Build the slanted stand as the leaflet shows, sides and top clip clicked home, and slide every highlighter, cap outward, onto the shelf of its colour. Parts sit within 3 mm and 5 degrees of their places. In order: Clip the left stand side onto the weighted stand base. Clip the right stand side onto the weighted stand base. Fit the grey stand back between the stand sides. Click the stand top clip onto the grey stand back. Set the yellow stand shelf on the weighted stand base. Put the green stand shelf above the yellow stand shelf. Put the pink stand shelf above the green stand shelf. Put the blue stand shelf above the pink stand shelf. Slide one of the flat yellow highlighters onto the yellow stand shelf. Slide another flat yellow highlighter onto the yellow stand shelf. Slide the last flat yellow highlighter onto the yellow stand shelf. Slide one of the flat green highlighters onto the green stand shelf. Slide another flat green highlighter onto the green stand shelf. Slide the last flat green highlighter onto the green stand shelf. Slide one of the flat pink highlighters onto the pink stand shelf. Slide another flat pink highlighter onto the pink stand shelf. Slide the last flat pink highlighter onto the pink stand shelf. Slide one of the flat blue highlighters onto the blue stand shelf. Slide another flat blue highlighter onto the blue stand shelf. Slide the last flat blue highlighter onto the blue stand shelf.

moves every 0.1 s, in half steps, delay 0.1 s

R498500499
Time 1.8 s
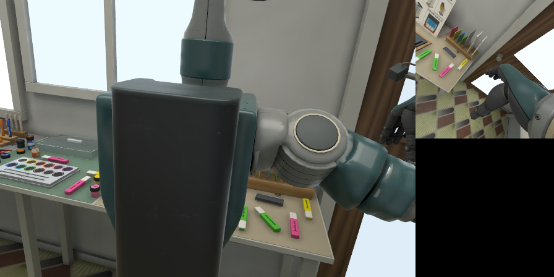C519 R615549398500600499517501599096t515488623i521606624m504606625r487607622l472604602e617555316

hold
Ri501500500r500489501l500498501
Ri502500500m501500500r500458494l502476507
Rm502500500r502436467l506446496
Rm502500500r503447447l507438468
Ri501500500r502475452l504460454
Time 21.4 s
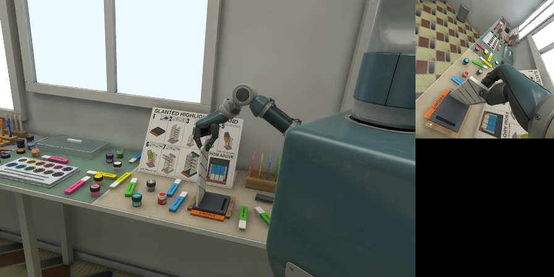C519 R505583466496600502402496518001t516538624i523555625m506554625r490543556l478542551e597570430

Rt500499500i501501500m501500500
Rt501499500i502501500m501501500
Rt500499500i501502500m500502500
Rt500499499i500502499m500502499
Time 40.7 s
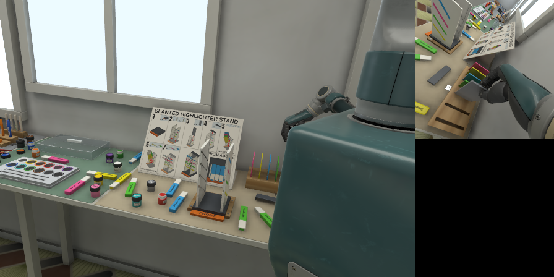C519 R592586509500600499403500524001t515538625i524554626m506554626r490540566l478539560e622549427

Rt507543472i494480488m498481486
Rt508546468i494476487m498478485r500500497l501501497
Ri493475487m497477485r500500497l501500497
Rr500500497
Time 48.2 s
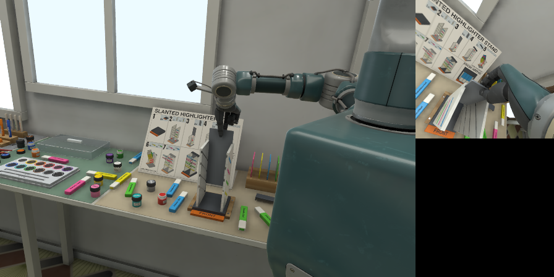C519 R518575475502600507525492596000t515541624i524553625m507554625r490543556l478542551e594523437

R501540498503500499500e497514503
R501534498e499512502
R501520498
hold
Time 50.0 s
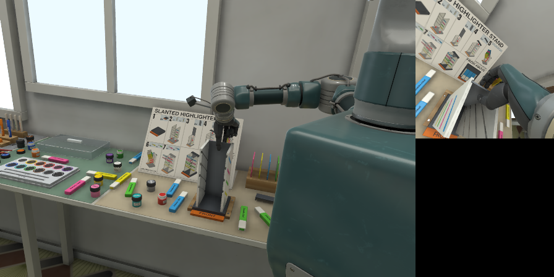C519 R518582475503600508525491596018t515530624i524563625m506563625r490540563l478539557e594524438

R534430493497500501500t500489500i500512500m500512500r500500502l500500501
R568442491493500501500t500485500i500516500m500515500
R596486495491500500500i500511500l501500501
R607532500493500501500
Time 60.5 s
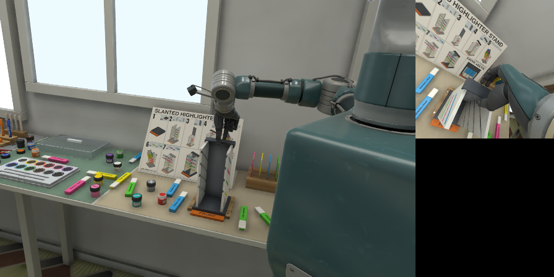C519 R518577474500600500527500596041t514517625i524573626m506573625r490543557l478541551e594526438

Rt501500500r500499504l501499504
Ri499501500r500498507l501499506
hold
R500496496r500499504l500499504
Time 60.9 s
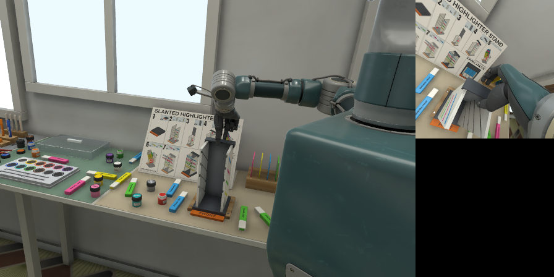C519 R518577474500600500527500596045t515517625i524577626m506576625r490540564l479539557e594526438

R498480490500498500500l500500502
R496466480r500500501
R492474464500496500500
R491494452500494500500
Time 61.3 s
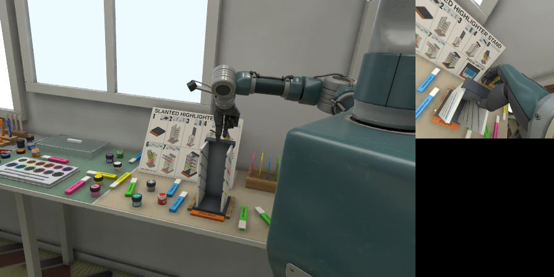C519 R517572470500600500525500597044t515517625i523577626m506576625r490540566l478539559e594525438

R492514464
R497526483
R500532496e502506501
R502538496e502508501
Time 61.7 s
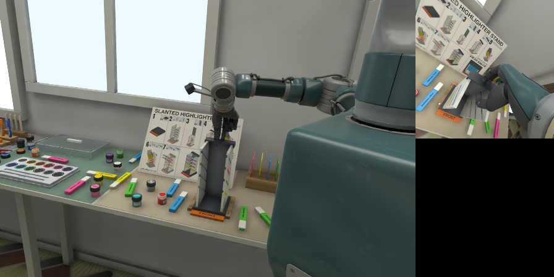C519 R516575466499600501524499597044t515517625i523576625m506576625r490540566l479539559e594525438

R502538496i501500500e502510501
hold
Ri501501501
Rm501501502
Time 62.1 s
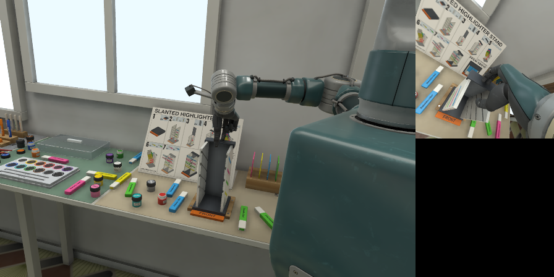C519 R516575466499600504524497597044t515517625i523576625m506575624r490540566l479539559e594525438

R499530497m501502502
R501506498m501502503
R501484503
R506482525m500502502
R512490541
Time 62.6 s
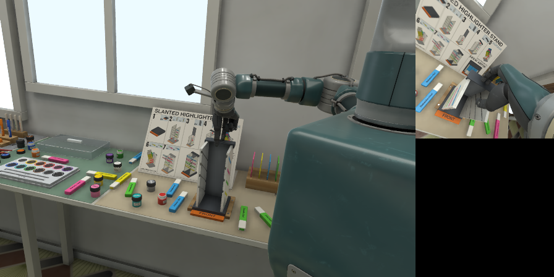C519 R516573467500600501524499597045t515517625i524577626m507577627r490540566l479539559e594525438

R512510527m499500499
R505524509m499499499
R500520500
R499508497
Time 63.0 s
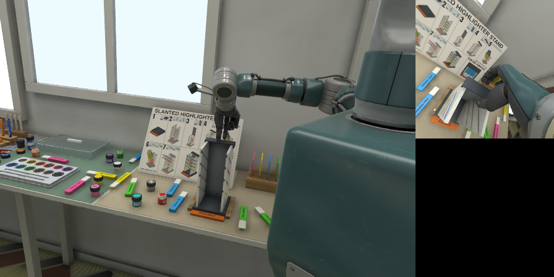C519 R518576473500600499524500597045t515517625i524577626m506577626r490540566l479539559e595526438

hold
hold
Rt500504500i499496500m500496500
Rt500506500i499493500m500494500
hold
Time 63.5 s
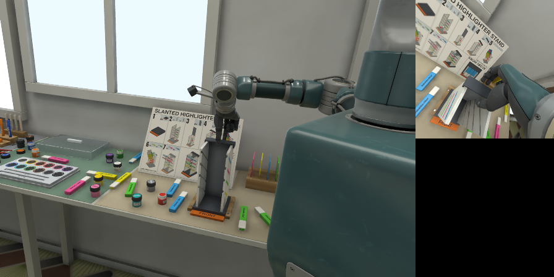C519 R518577473500600500524500597041t515519625i524575626m506575626r490540566l479539559e595526438

Rt500505500i500493500m500494500
Rt500505500i500493500m500494500
Rt500505499i500498499m500499499
Rt500505500
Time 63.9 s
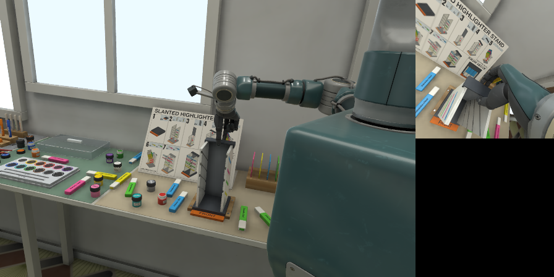C519 R518577473500600500524500597030t515524625i524569626m506569626r490540566l479539559e595526438

Rt500504499i500495499m500496499
Rt500508498i499491498m500493498r500501498l500500498
Rt501509497i499490498m500491498r500500497l501500497
hold
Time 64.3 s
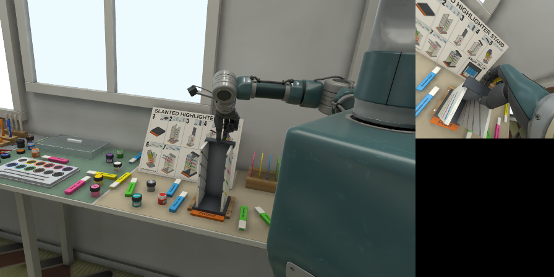C519 R518577473500600500524500597028t515526624i524569626m506569626r490541565l478539558e595526438

R500496496t501510498m500493498r500500497l501501497
Rm500494498r500500497
R500494496l500500498
R500492496r499500497l500500498
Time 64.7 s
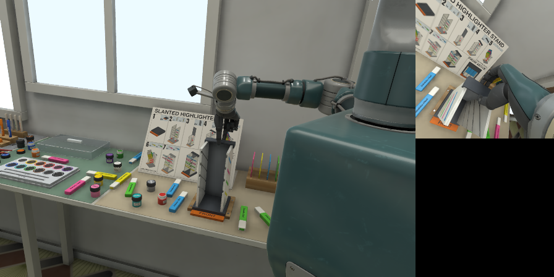C519 R518577473500600500524500597028t515525624i524568626m506568626r491540561l479540555e595526438

hold
Rr500501497l500501498
hold
hold
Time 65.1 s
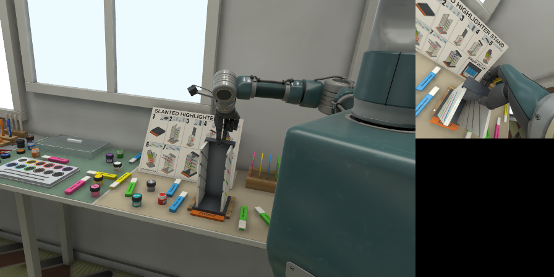C519 R518577473500600499524500597028t515525625i524568625m506568626r490541558l479540553e595526438

Rt500506499i500497499m500497499
Rt500501500i500501500m500501500r500499501l500500501
Rt500499500
Rt500498500i500501500m500502500
Rt500497500i500501500m500501500
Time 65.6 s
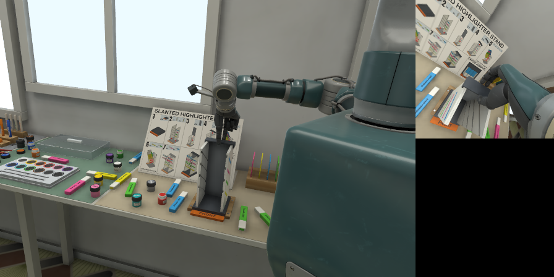C519 R518576473500600500524500597031t515524625i524570626m507570626r491540558l478541553e595526438

R500500496t500496500i500502500m500502500
Rt500495500i500505500m500504500r500500502l500499502
Rt500497500l500499504
Ri500502500r499501505
